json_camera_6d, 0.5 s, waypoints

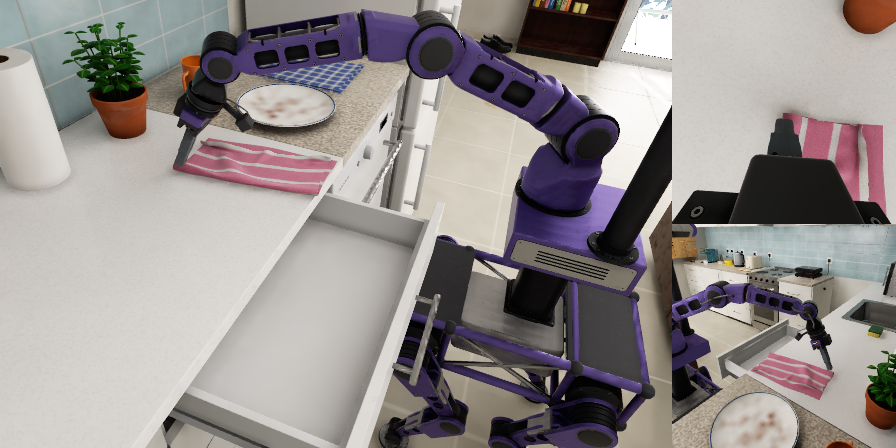R -308 -130 952, -48 61 63, 23 -60 76, 0. Camera 1462, 6 -78 -63
{"arm": {"position": [-0.308, -0.130, 0.952], "rotation": [-0.845, -0.514, -0.149, 0.233, -0.604, 0.762], "gripper": 0.000}}

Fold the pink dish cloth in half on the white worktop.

{"arm": {"position": [-0.307, -0.123, 0.971], "rotation": [-0.845, -0.514, -0.149, 0.233, -0.603, 0.763], "gripper": 0.000}}
